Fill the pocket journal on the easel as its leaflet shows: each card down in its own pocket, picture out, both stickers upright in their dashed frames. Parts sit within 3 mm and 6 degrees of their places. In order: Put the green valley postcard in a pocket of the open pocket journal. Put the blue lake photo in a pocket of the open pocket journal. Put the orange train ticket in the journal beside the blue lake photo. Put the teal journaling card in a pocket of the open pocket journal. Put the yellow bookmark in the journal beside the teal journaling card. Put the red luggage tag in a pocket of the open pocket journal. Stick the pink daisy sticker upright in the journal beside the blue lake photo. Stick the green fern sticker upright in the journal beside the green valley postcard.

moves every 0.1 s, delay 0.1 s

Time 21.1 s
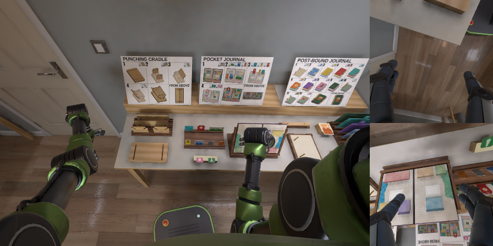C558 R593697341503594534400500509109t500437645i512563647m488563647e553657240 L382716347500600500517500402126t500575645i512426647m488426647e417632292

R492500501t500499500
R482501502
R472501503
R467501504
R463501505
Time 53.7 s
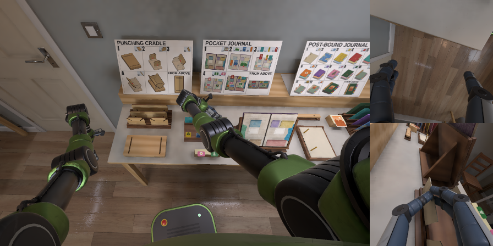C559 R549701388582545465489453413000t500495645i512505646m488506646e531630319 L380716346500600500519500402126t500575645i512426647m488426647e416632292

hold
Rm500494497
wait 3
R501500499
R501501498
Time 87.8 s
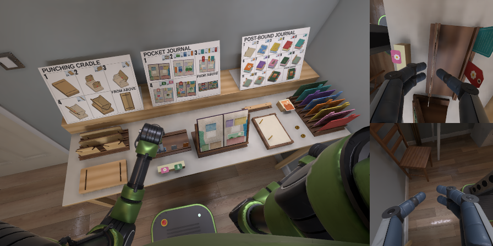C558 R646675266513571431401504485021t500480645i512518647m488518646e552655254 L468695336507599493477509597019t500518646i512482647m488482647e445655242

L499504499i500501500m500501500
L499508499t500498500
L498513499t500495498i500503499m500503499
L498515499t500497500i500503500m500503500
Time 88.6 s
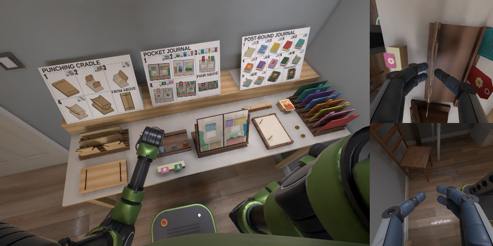C558 R646675265513571431401504485021t500480645i512518647m488518646e552655254 L467702336507599493477509597012t500515646i512486646m488486646e444655241

hold
hold
Lt500496500i500503500m500503500
Lt500495500i500504500m500504500
Li500504500m500504500
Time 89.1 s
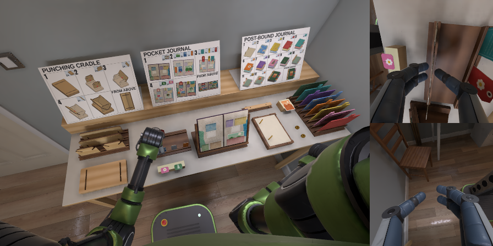C558 R646675265513571431401504485021t500480645i512518647m488518646e552655254 L467702336507600493477509597009t500513645i512487646m488487646e444655240

Lt500495500i500504500m500504500
Lt500495500i500504500m500504500
Lt500495500i500505500m500504500
Lt500499500i500505500m500504500
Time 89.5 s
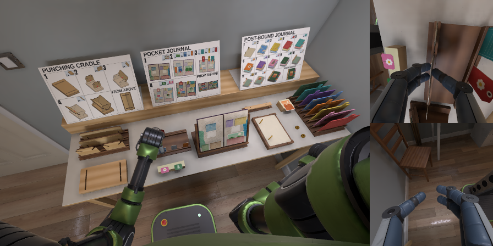C558 R646675265513571431401504485021t500480645i512518647m488518646e552655254 L467702336507600493477509597000t500508646i512492647m488491647e444655240

Lt500498499i500501499m500501499
Lt500494497i500503498m500503498
hold
Li500504498
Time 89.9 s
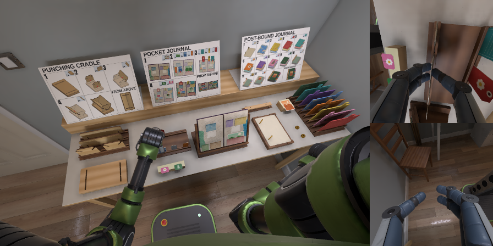C558 R646675266513571431401504485021t500480645i512518647m488518646e552655254 L467702336507600493477509597000t500507645i512492647m488492646e444655241

Lm500504499
hold
hold
L500498499
L500497499
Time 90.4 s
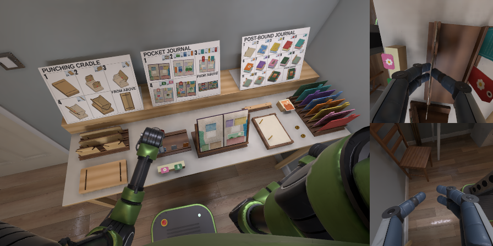C558 R646675265513571431401504485021t500480645i512518647m488518646e552655254 L467702336507600493477509597000t500507645i512492646m488492646e444655240

L499495499
L499495499
L499494499
L500494499
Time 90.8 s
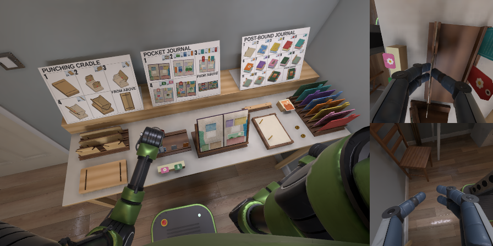C558 R646675265513571431401504485021t500480645i512518647m488518646e552655254 L467701336507600493477509597000t500507645i512492646m488492647e444655241

L500494499
L500494499
L500494499
L499493499
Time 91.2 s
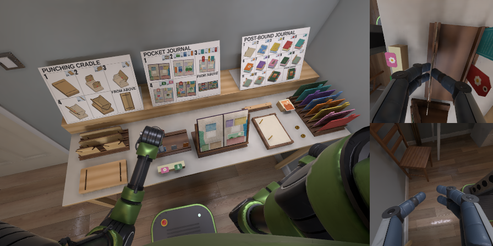C558 R646675265513571431401504485021t500480645i512518647m488518646e552655254 L467699336507600493477509597000t500507645i512492646m488492647e444655241

L499493499
L499491499
L500488498
L502484498
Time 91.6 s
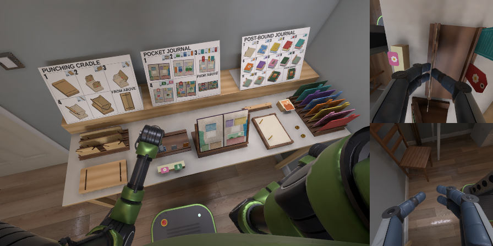C558 R646675265513571431401504485021t500480645i512518647m488518646e552655254 L467697336507600493477509597000t500507645i512492646m488492647e444655241

L503481497
L506479496
L511478494
L518478493502500500500
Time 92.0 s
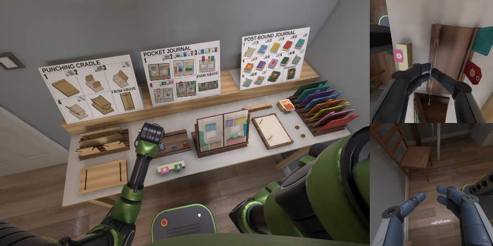C558 R646675265513571431401504485021t500480645i512518647m488518646e552655254 L469690335507600493477508597000t500507645i512492646m488492647e445655242

L525480492503500500500
L533484492505500501500
L539487492505500501500
L544490491506500501500
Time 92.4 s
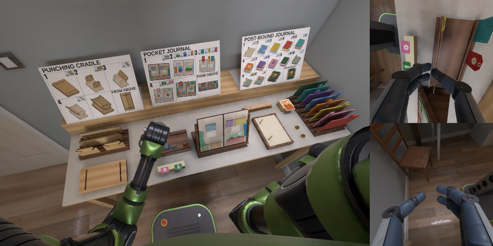C558 R646675265513571431401504485021t500480645i512518647m488518646e552655254 L477685333506600497476504597000t500507645i512492646m488492647e446655242

L547492491506500501500
L548494492506500501500
L548494495505500501500
L548493498505500501500
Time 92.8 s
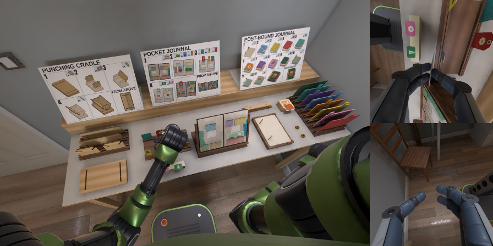C558 R646675266513571431401504485021t500480645i512518647m488518646e552655254 L495682331504600504476497597000t500507645i512492646m488492647e449654244

L548493500504500501500
L549492501504500500500
L549493502504500500500
L549494502504500500500
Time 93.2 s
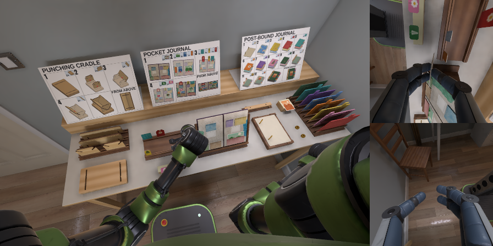C558 R646675266513571431401504485021t500480645i512518647m488518646e552655254 L511680332503600509476492597000t500507645i512492646m488492647e457653250

L549494502504500500500
L547495503503500500500
L545496505504500501500
L541499507
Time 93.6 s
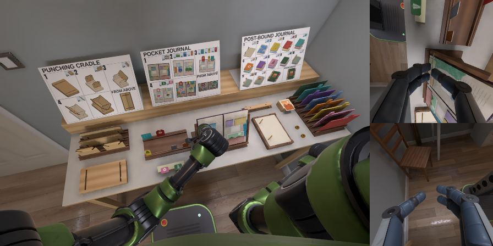C558 R646675265513571431401504485021t500480645i512518647m488518646e551655254 L525679333502599512476489597000t500507645i512492646m488492647e466650255

L537501509503500500500
L530503510
L523505512
L516507512501500500500
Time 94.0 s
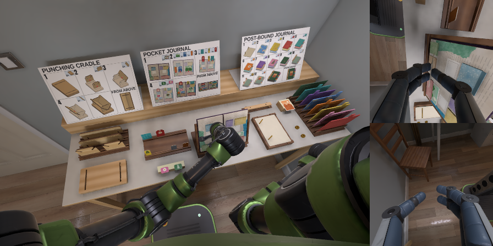C558 R646675265513571431401504485021t500480645i512518647m488518646e551655254 L536680336501599515476486596000t500507645i512492646m488492647e474646259

L511507512
L507505509m500505498
L503503505
hold
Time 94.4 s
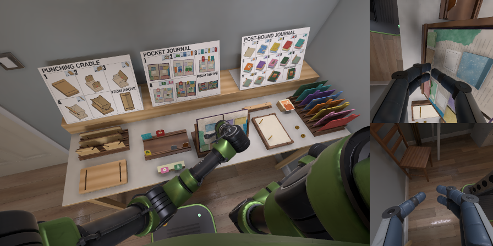C558 R646675265513571431401504485021t500480645i512518647m488518646e551655254 L540682340501599515476485596000t500507645i512492646m488492646e477644262

hold
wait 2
L498500499
L497501499
L496502500
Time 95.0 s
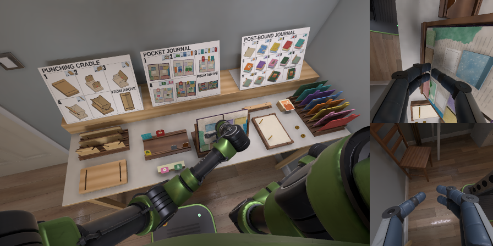C558 R646675265513571431401504485021t500480645i512518647m488518646e551655254 L540683341501599515476485596000t500507645i512492646m488492646e477644262

L496503500
L497504500
L498504500
L498504501
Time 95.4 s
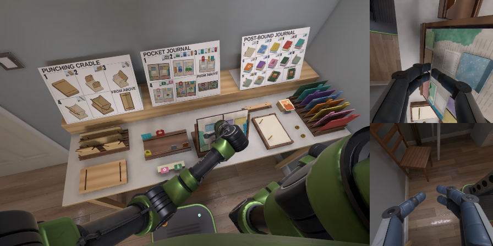C558 R646675265513571431401504485021t500480645i512518647m488518646e551655254 L539684341501599515476485596000t500507645i512492646m488492646e476644262

L498503502
L498502503
L498501503
L498500503
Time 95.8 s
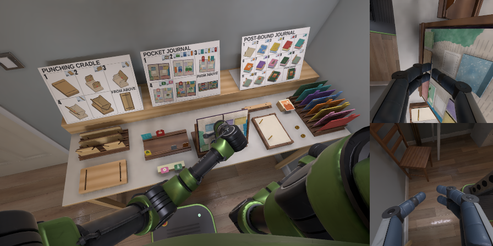C558 R646675265513571431401504485021t500480645i512518647m488518646e551655254 L539685342501599515476485596000t500507645i512492646m488492646e476644262

L498500503
L498500503
L499500503
L499500502
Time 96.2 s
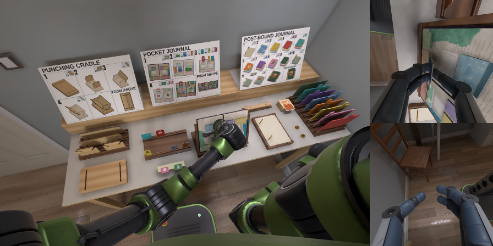C558 R646675265513571431401504485021t500480645i512518647m488518646e551655254 L539685344501599515476485596000t500507645i512492646m488493646e476644263

hold
hold
hold
hold
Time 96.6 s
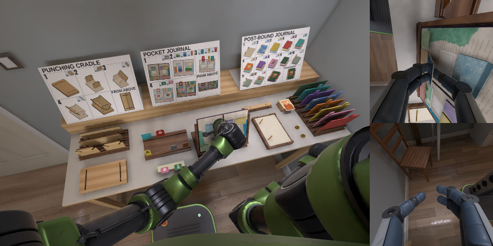C558 R646675265513571431401504485021t500480645i512518647m488518646e551655254 L539685344501599515476485596000t500507645i512492646m488493646e476644263

L499499500
L499500500
L499500501t500496498i500503499m500503498
Lt500499500i500501500m500501500
Lt500501500i500499500m500499500
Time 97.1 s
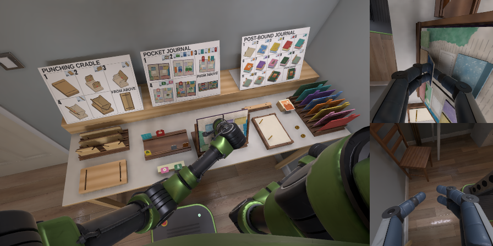C558 R646675265513571431401504485021t500480645i512518647m488518646e551655254 L539685344501599515476485596000t500508646i512492646m488492646e477644263

Lt500502500i500498500m500498500
Li500497500m500497500
Li500498500m500498500
Lt500502500i500499500m500499500
hold
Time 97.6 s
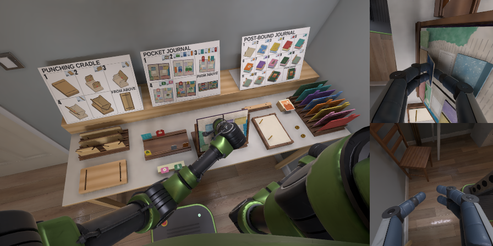C558 R646675265513571431401504485021t500480645i512518647m488518646e551655254 L539685344501599516476485596004t500510646i512489646m488490646e477644263

hold
L499498500
L499496501
L498494502
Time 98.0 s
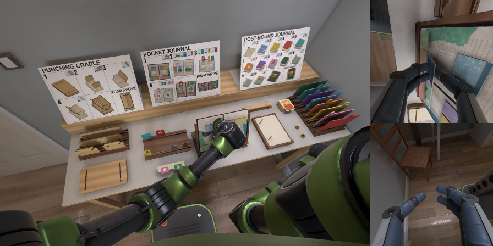C558 R646675265513571431401504485021t500480645i512518647m488518646e551655254 L539685345501599516476485596005t500511646i512489646m488490646e477644263

L498492502
L499491502
L499489501
L500489499
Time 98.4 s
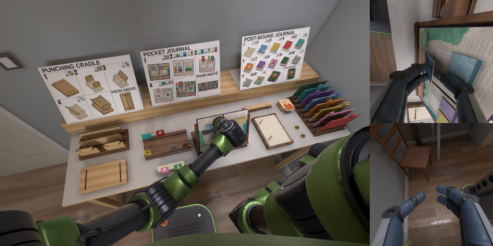C558 R646675265513571431401504485021t500480645i512518647m488518646e551655254 L538682346501599516476485596005t500511646i512489646m488490646e477643264

L499488497
L500489495
L500489494t500501500i500499500m500499500
L501490493
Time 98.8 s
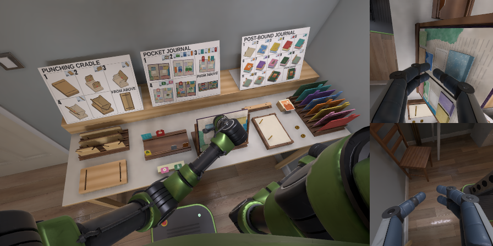C558 R646675265513571431401504485021t500480645i512518647m488518646e551655254 L539678345501599516476485596006t500512646i512489646m488489646e477643264

L501490492t500502500i500498500m500498500
L501491491t500502500
L501491491t500502500i500498500m500498500
L502492491
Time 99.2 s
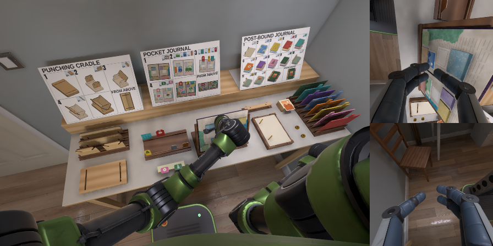C558 R646675265513571431401504485021t500480645i512518647m488518646e551655254 L539676342502599516476485596010t500514646i512487646m488487646e477643263

L502493491t500501500m500498500
L501494492t500501500i500499500
L500495494
hold
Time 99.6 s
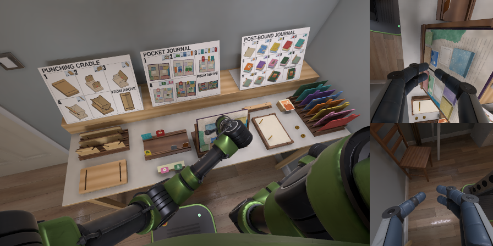C558 R646675265513571431401504485021t500480645i512518647m488518646e551655254 L540674340501599516476485596012t500515646i512486647m488486646e478644262

hold
hold
L493500497
L486501496t500501500i500499500
L476503495498500499500
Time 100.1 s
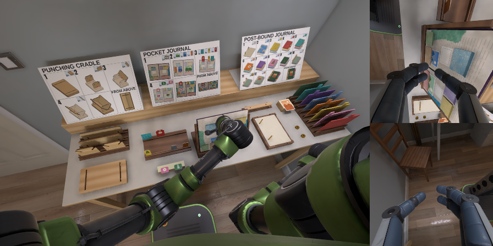C558 R646675265513571431401504485021t500480645i512518647m488518646e551655254 L539674340501599515477485596012t500515646i512486647m488486646e476644262

L469504495497500499500t500501500i500499500m500499500
L463505494496500499500
L459505493496500499500t500501500i500499500m500499500
L455506492495500499500m500499500
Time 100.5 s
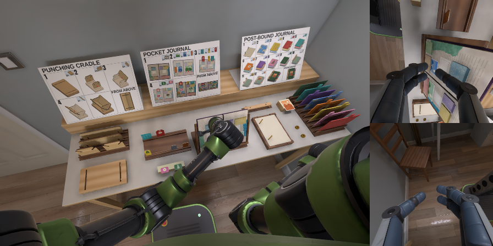C558 R646675265513571431401504485021t500480645i512518647m488518646e551655254 L529675338502599512476489596014t500516646i512485647m488485646e469648259

L452507492495500499500t500501500i500498500m500498500
L451508493495500499500i500499500m500499500
L453508495495500499500t500502500i500498500m500499500
L457510501494500499500i500499500m500499500
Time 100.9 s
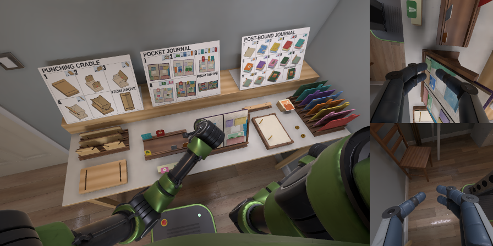C558 R646675265513571431401504485021t500480645i512518647m488518646e551655254 L514678336504600507476494597017t500517646i512484647m488484646e460651254

L462514506493500498500i500499500m500498500
L469519513491500498500i500499500
L477525517490500498500
L486527518493500498500
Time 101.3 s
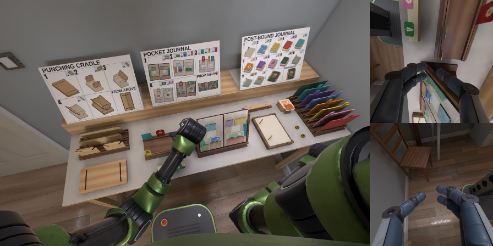C558 R646675266513571431401504485021t500480645i512518647m488518646e552655254 L503683339506600498476503597020t500519646i512482647m488482646e456652255

L493528515496500499500
L497525510
L499521506
L500514503
